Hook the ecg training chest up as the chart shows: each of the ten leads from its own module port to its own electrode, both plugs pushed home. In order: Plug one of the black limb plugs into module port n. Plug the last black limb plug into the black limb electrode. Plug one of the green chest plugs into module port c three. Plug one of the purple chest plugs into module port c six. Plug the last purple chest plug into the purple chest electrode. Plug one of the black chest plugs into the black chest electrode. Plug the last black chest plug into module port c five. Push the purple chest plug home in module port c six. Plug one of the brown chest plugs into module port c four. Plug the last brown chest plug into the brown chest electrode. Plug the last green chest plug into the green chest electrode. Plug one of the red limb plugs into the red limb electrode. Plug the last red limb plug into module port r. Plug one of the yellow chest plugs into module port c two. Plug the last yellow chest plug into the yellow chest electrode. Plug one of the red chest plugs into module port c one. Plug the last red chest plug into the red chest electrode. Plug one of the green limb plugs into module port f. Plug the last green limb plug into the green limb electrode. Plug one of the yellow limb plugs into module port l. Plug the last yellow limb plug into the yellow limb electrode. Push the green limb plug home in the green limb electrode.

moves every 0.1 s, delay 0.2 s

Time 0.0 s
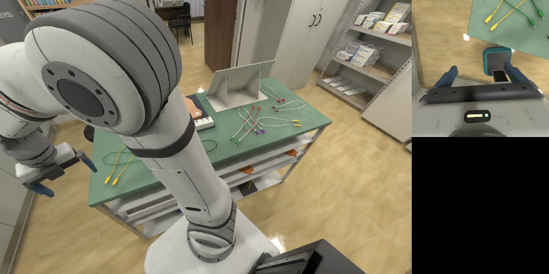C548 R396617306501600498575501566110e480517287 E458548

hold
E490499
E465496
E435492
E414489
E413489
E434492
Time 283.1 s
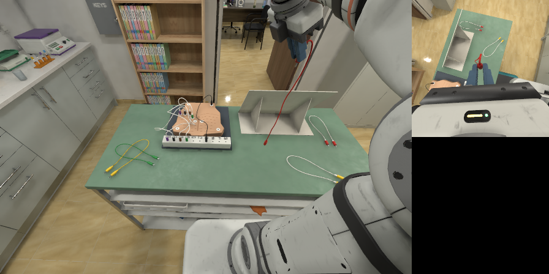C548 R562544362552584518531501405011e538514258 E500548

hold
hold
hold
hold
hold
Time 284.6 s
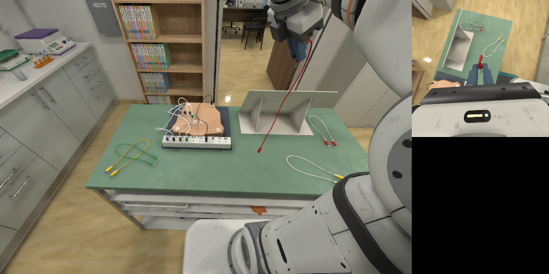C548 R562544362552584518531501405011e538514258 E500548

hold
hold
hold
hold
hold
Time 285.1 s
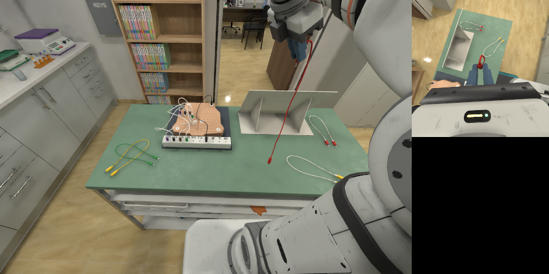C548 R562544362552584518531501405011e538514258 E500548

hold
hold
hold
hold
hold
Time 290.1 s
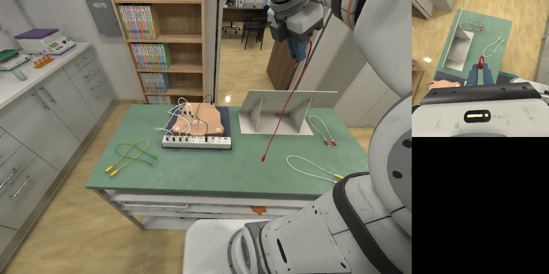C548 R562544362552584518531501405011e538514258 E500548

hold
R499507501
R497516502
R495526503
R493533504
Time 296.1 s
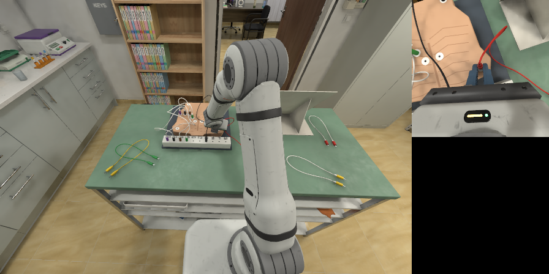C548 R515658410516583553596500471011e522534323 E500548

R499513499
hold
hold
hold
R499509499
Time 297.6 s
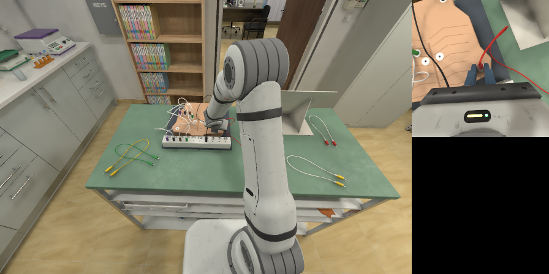C548 R515657410515584553596501471021e522534322 E500548

R498493495
R498487490
R497480487
R497477487
R497480488
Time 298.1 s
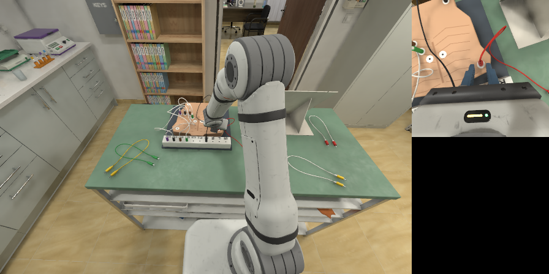C548 R514653407515584553596502471026e522532319 E500548

R498486490
R499493495
R499497499
hold
R500500500
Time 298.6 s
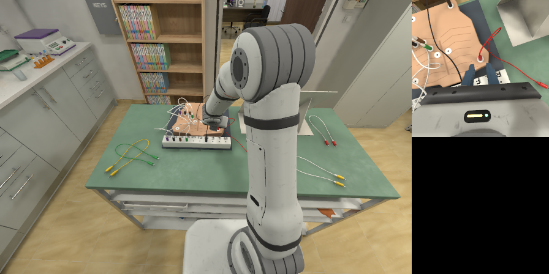C548 R513646402515584553596501471026e524526310 E500548

hold
hold
R499489498500500500504
R500479495499500498500
R507478490496498493500
R514485486493497488500
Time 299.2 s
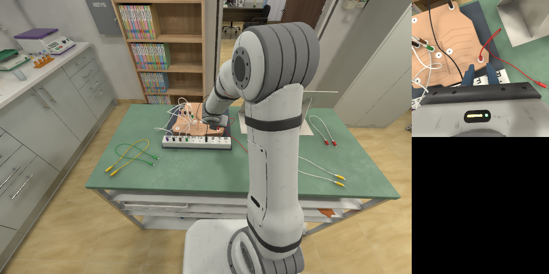C548 R513643401515584553596501471030e524526309 E500548

R518493486490496485500
R518499487489496485500
R518503489488496486500
R518504490488496487500
R518503490487496488500
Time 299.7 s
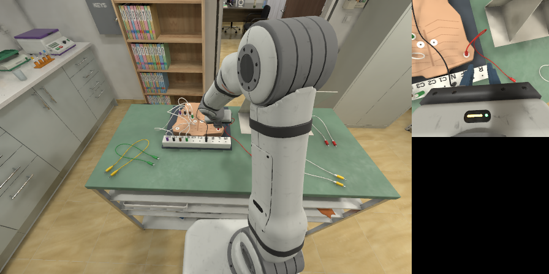C548 R521638394532586541595475479030e525523304 E500548

R518503489486496488500
R518503489485496489500
R518502490484496491500
R518501489484496493500
R518502488483496493500
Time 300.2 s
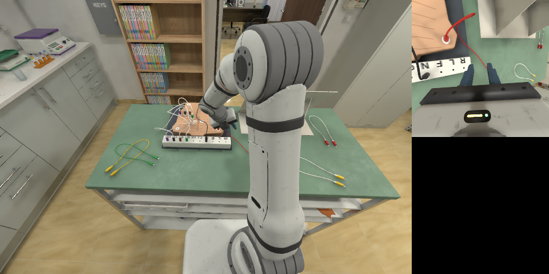C548 R531641388547585522588452496030e524525308 E500548

R518502488483495494500
R517501489483495495500
R517501489483496497500
R516502489482496498500
R516502490482496499500
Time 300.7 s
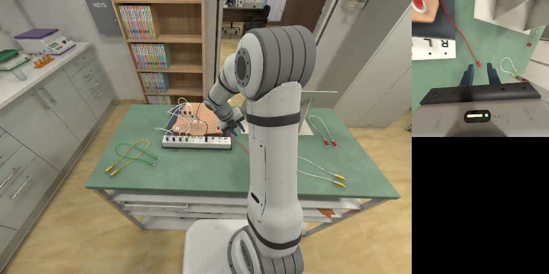C548 R540642382555584502582446518030e526527313 E500548

R515502491482496500500
R516501491482496501500
R517500491482496502500
R517501491482496503500
R515502490483496504500
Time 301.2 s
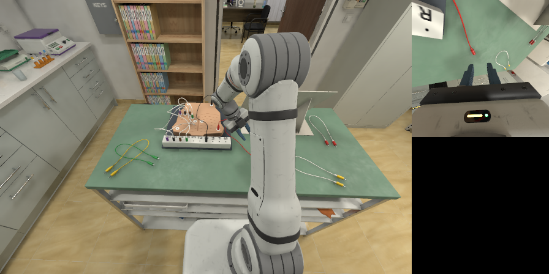C548 R549642375556579476579457543030e529531319 E500548

R515502490483496505500
R515502490483496506500
R514504491483496506500
R513507491484496507500
R511521493487497506500
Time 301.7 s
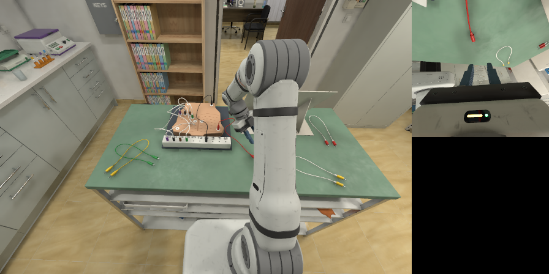C548 R557643369551573456578482560030e533535326 E500548

R509536494491498505500
R506542496495499503500
R503538498
R501529499
R499520500
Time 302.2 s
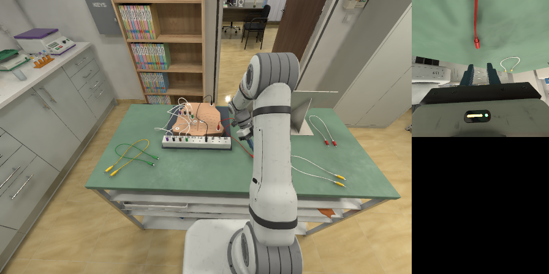C548 R562658365547569444576500565030e537545336 E500548

R499511501
R499504500500500500500
hold
hold
hold
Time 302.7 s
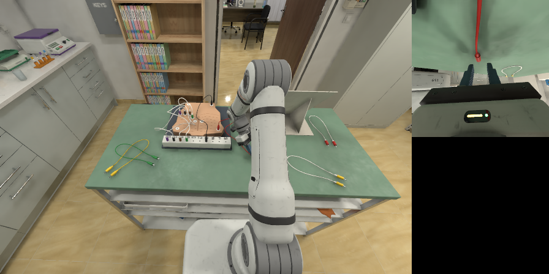C548 R562665365547569444576500564030e537550341 E500548

R499502500
R498504500
R497507500
R497509500501499500500
R498509500
R499508500
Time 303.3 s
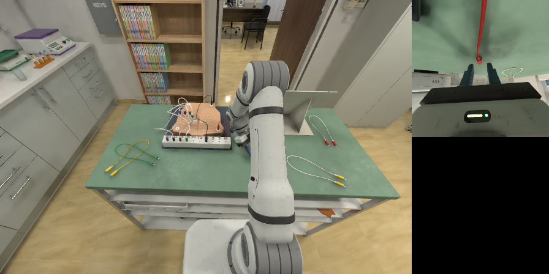C548 R561668365547569445576500565030e537551342 E500548

R499506500
R499504499
hold
hold
hold
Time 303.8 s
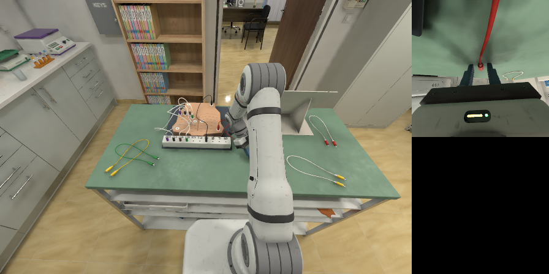C548 R560671365548569446576499565030e536553344 E500548

R500500500500500500470
hold
hold
hold
hold
hold
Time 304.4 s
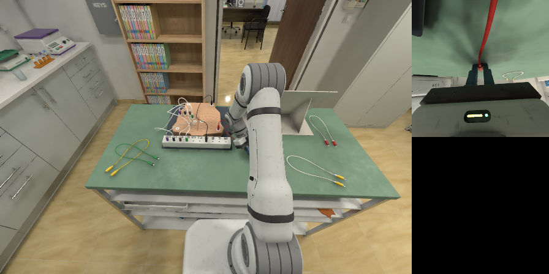C548 R560671365548569445576499565012e536553344 E500548

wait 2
R500492500
R499482501
R498473501504503497500
R498469501508505493500
R498474500511506491500
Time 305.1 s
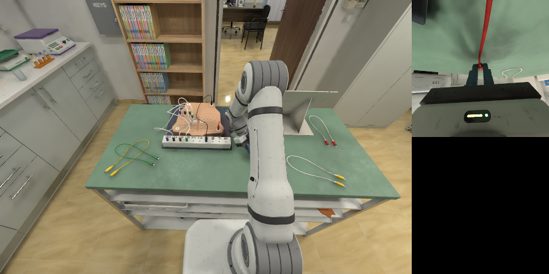C548 R560666366548569446576498565011e536551342 E500548

R498482499513507490500
R498487498513508490500
R497487499514508491500
R497488500514507492500
R497487499514507492500
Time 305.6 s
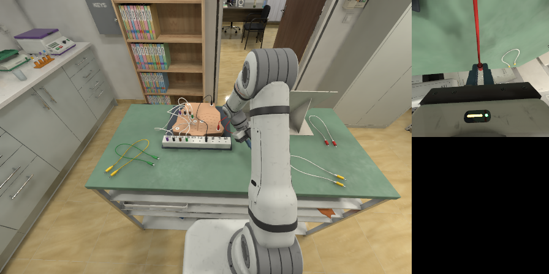C548 R559656366553572455581472551011e534541333 E500548

R498487500515508492500
R498487500515508493500
R498487501515508494500
R498488500515508494500
R498488499515508494500
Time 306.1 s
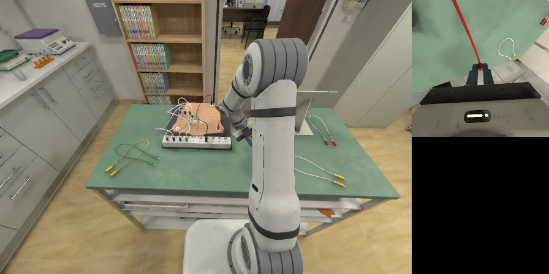C548 R558650367558574467581449528011e532534324 E500548

R498488499515508495500
R498487500516508495500
R498487500516508495500
R497487500516508496500
R497487499516508497500
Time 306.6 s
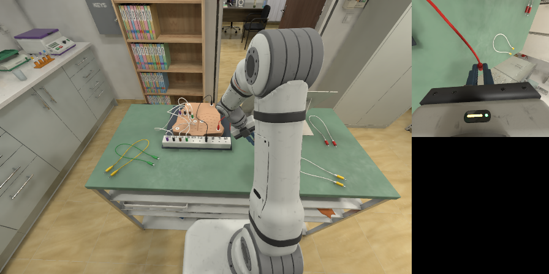C548 R557643368562576480577436499011e530529316 E500548

R497487499516508498500
R497487500516508498500
R498487500516508499500
R498487500516508499500
R497487500516508499500
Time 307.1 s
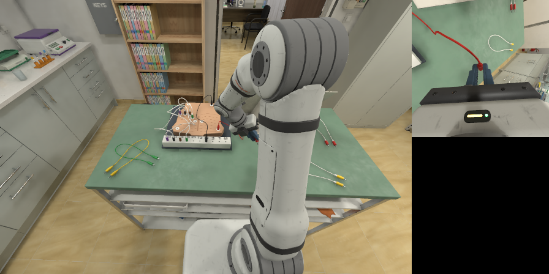C548 R555636369564577494571438468011e530524306 E500548

R497486500516508500500
R497486501517508501500
R498486501517508501500
R497486501516508501500
R497486501516508502500
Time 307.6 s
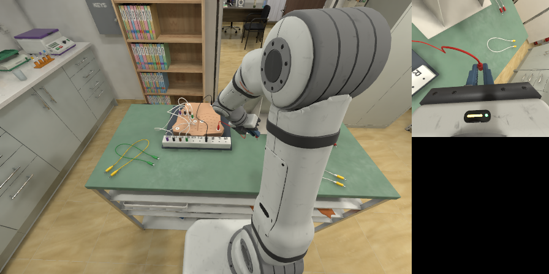C548 R554629370564576506565450443011e531520296 E500548

R498486500516507503500
R498487500516507503500
R497488501516508504500
R496490501516507504500
R491493504516504505500
